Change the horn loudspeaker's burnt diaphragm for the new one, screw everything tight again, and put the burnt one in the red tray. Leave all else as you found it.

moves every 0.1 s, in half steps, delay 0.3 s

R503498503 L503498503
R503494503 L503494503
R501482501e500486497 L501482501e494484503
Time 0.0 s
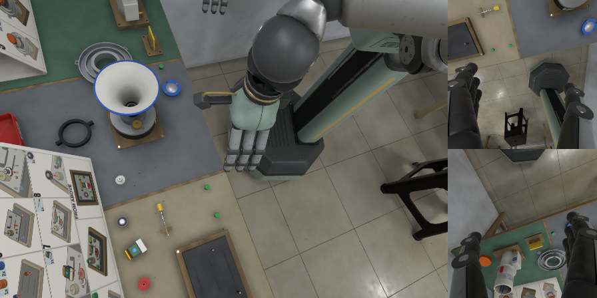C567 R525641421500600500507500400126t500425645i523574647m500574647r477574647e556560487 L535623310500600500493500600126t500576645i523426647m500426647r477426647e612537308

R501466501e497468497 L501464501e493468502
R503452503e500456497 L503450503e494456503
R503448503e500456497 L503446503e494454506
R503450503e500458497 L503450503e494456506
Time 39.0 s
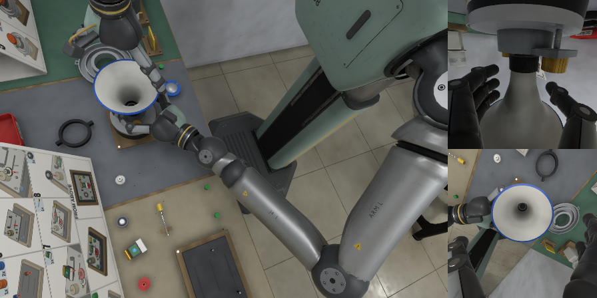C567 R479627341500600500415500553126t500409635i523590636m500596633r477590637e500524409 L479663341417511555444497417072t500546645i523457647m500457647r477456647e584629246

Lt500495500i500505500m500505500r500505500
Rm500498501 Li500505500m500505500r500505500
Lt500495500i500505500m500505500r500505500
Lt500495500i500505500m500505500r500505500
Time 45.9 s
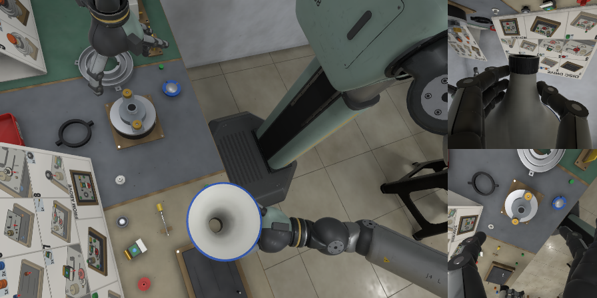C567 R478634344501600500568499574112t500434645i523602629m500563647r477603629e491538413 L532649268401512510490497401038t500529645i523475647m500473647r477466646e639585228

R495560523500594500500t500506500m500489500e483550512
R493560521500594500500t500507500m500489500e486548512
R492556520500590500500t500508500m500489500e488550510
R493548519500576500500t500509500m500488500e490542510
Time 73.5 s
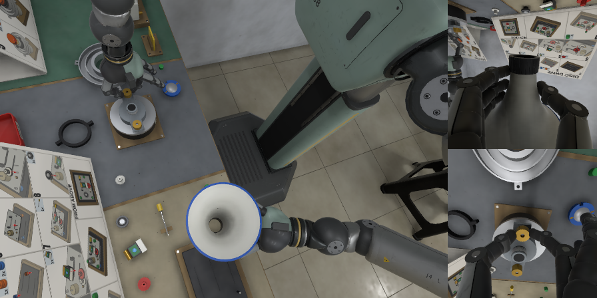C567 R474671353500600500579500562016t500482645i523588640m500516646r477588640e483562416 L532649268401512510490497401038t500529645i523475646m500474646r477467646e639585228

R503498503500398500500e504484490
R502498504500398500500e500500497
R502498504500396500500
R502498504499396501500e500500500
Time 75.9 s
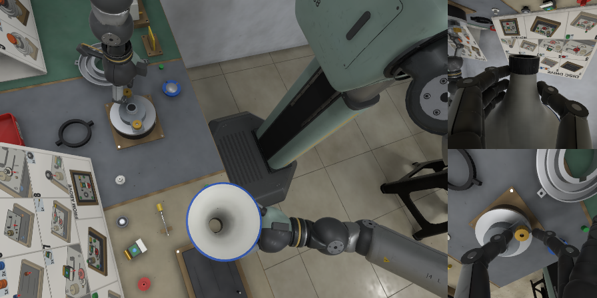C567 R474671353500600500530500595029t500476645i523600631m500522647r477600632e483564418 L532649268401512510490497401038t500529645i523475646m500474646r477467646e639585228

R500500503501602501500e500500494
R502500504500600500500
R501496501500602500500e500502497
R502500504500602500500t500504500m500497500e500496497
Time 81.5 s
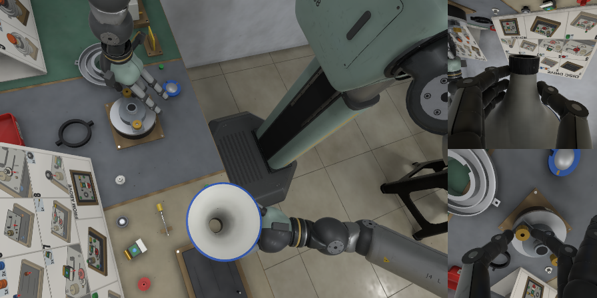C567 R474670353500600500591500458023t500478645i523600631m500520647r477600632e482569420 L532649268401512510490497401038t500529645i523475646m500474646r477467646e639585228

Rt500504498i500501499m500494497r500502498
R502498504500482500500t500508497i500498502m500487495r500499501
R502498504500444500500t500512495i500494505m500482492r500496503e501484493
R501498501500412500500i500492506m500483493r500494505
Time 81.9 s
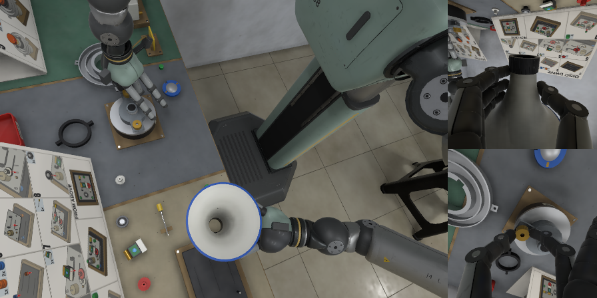C567 R474670353500600500584500446019t500481646i523601630m500517647r477600632e482570420 L532649268401512510490497401038t500529645i523475646m500474646r477467646e639585228

R501498501499398501500i500492506m500483493r500493505
R500498503499396501500i500493505r500493505e504474487
R500498503500396500500i500493504
R501498501500398500500t500511496i500493504r500494503
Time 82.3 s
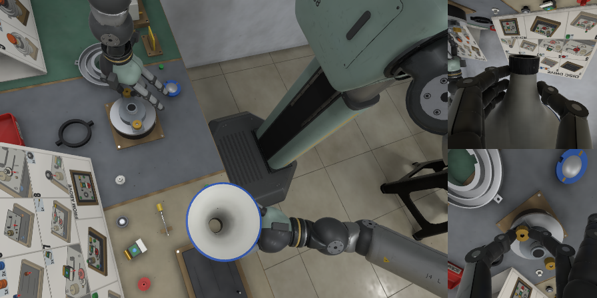C567 R474671353500600501599500489015t500482645i523595636m500516646r477595636e482567419 L531649268401512510490497401038t500529645i523475646m500474646r477467646e639585228

R501498501500398500500i500494503r500495503
R502498504500396500500i500493504r500495503
R502498504500398500500i500494503r500494503e507472484
R503498503500398500500i500495503r500496502
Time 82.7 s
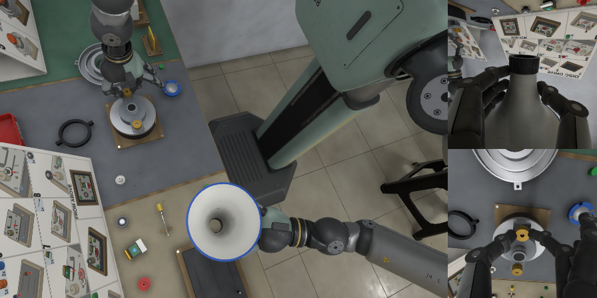C567 R474670353500600500579500561015t500483645i523586641m500516646r477587641e483562417 L532649268401512510490497401038t500529645i523475646m500474646r477467646e639585228

R501498501500396500500
R501498501499398499500i500498501r500497501e501496496
R501498501499398499500
R500498503500398500500e499506501
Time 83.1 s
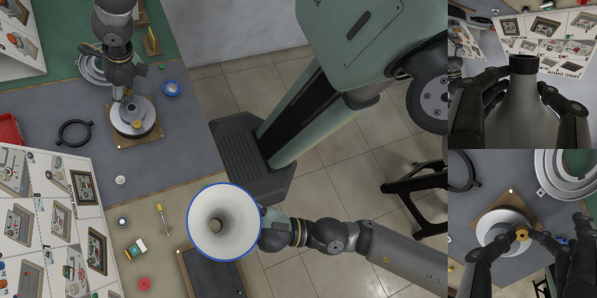C567 R474670353500600501514499599015t500482645i523580644m500515646r477582644e484556414 L532649268401512510490497401038t500529645i523475646m500474646r477467646e639585228

R501496501499396501500r500498501
R503498503500400500500e499504501
R503498503500398500500
R502500504500412500500
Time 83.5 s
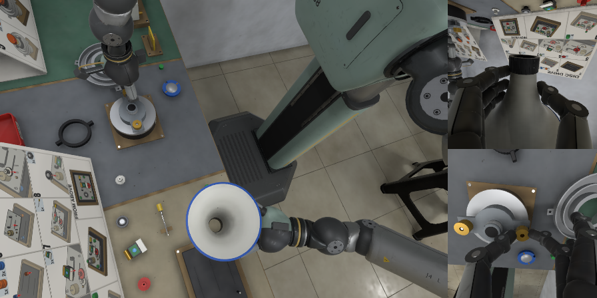C567 R474670352500600500441500581015t500482645i523578645m500515646r477579645e485555413 L532649268401512510490497401038t500529645i523475646m500474646r477467646e639585228

R500494503500452500500
R500492503
R502494504
hold
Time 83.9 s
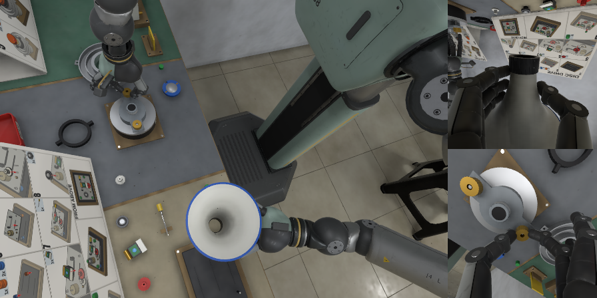C567 R474670352500600500404500527015t500483645i523578645m500516646r477577645e485554413 L531649268401512510490497401038t500529645i523475646m500474646r477467646e639585228

hold
R501486501
R503476503500504500500
R512474514500530500500
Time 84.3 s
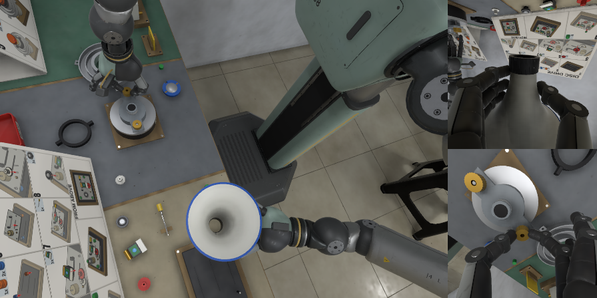C567 R474669353500600500403500525015t500483645i523578645m500516646r477577645e485553413 L532649268401512510490497401038t500529645i523475646m500474646r477467646e639585228

R519478526500562500500
R523486533499584501500
R525494538500596500500
R526498539500602500500
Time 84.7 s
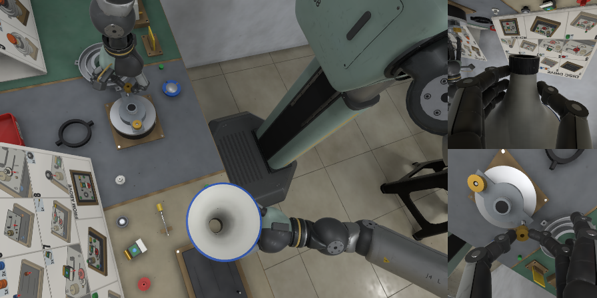C567 R476665354500600500408500540015t500483645i523578645m500516646r477577645e486551415 L532649268401512510490497401038t500529645i523475646m500474646r477467646e639585228

R526500539500604500500
R528498540500602500500e500514541
R531498540500604500500e501512540
R529498539500604500500e502514538
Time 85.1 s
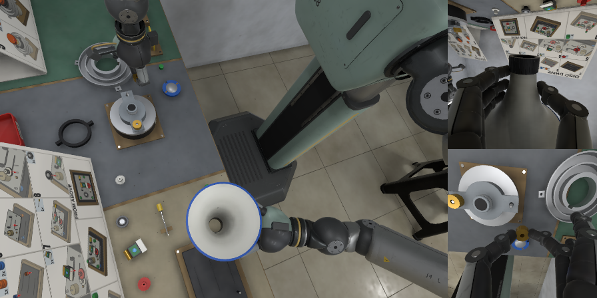C567 R481664362500600500457500590015t500483645i523578645m500516646r477577645e485554425 L531649268401512510490497401038t500529645i523475646m500474646r477467646e639585228

R526500539500602500500e502516541
R526498539500604500500e504516540
R528502538500602500500e504518537
R526520536500596500500e502524532
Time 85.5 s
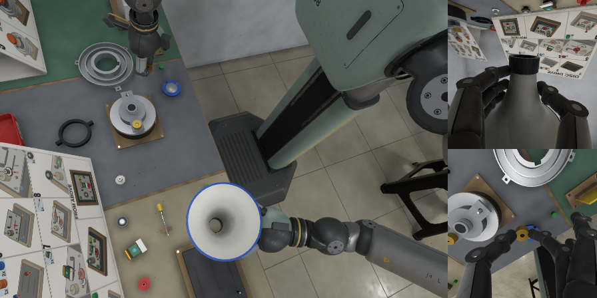C567 R487664370500600500532500595015t500483645i523578645m500516646r477577645e485558434 L532649268401512510490497401038t500529645i523475646m500474646r477467646e639585228

R519542532500582500500e500534517
R510570521501550499500e493544504
R504586507
R501576501500502500500
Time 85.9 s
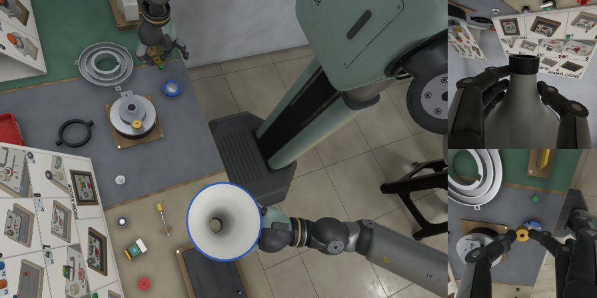C567 R492667377499600500587500549015t500483645i523578645m500516646r477577645e486562442 L532649268401512510490497401038t500529645i523475646m500474646r477467646e639585228

R501556501t500509497m500488496
R503536503t500503499m500496499
R504524501t500499500m500501500
R500512500
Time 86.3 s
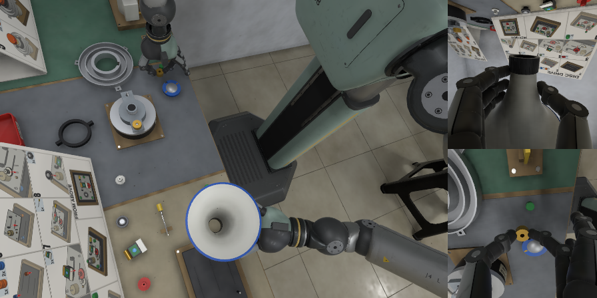C567 R493683379500600501593499536015t500483645i523578645m500516646r477577645e484572441 L531649268401512510490497401038t500529645i523475646m500474646r477467646e639585228

R500504500t500499500
Rt500499500m500500499
Rt500497500m500502500
Rt500495500m500504500
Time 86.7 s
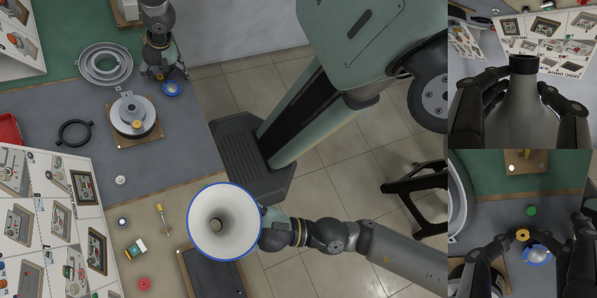C567 R493688379500600501593500536019t500481645i523578645m500518646r477577645e484576440 L532649268401512510490497401038t500529645i523475646m500474646r477467646e639585228

Ri500502499r500502499
Ri500513493r500513493
Ri500514492r500519489
R501494501i500514492m500501500r500518488
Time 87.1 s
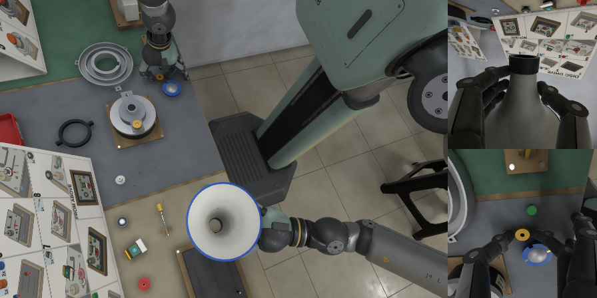C567 R493688379500600501593500536024t500478645i523578645m500520646r477577645e484576440 L532649268401512510490497401038t500529645i523475646m500474646r477467646e639585228

R503476503i500511492r500512491
R503452503i500510492r500508494
R501424501i500508494r500505496e506450511
R501404499500506500500e509440511
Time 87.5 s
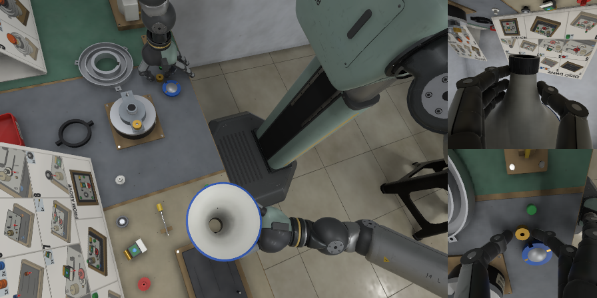C567 R493687379500600501593500536028t500476645i523593637m500522646r477596635e484576440 L531649268401512510490497401038t500529645i523475646m500474646r477467646e639585228

R498408482500532500500r500501499e506448497
R493430463500562500500i500501499e498466476
R490462449500586500500e492488454
R487484441500600500500e489496445
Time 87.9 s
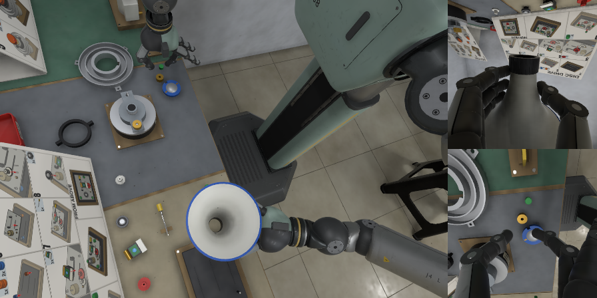C567 R493670378500600500595500531029t500476645i523602630m500522646r477602630e485567443 L532649268401512510490497401038t500529645i523475646m500474646r477467646e639585228

R489494439500606500500e491488437
R489496442500606500500e493494441
R490494444500604500500e494504445
R492496442499604499500e499494441
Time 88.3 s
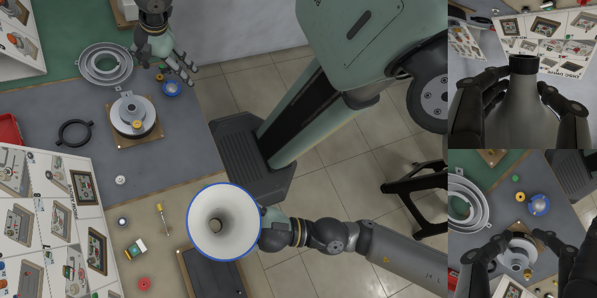C567 R491663366500600500594500467029t500476645i523601630m500522646r477602629e484562435 L531649268401512510490497401038t500529645i523475646m500474646r477467646e639585228

R487496441499606501500e500494442
R486494442499606501500e500506448
R487494444500604500500e503500445
R487494444500604500500e504498446
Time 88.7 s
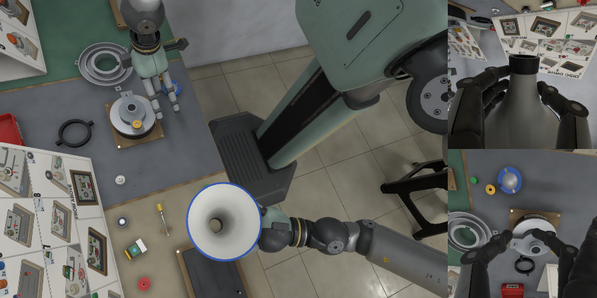C567 R488662353501600500544500410029t500476645i523601630m500522646r477602629e483561422 L532649268401512510490497401038t500529645i523475646m500474646r477467646e639585228

R487494444499604501500e507498446
R489494445499602501500e510496446
R489492451499588501500
R492494462500568500500
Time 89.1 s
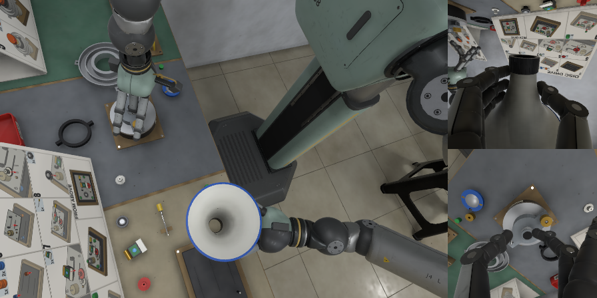C567 R485661340500600500468501405029t500476645i523601630m500522646r477602629e484561410 L531649268401512510490497401038t500529645i523475646m500474646r477467646e639585228

R497498480500538500500
hold
hold
hold
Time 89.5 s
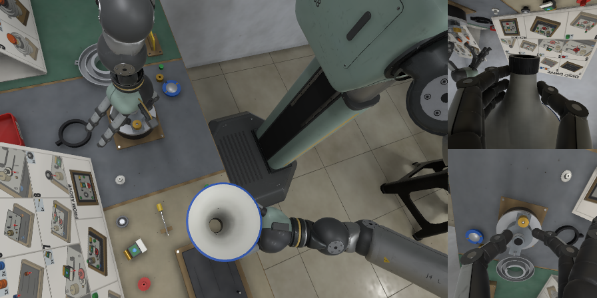C567 R483660330501600501420501439029t500476645i523601630m500522646r477602629e486562400 L532649268401512510490497401038t500529645i523475646m500474646r477467646e639585228

R500510503
R500524503
R502536504
R500540506
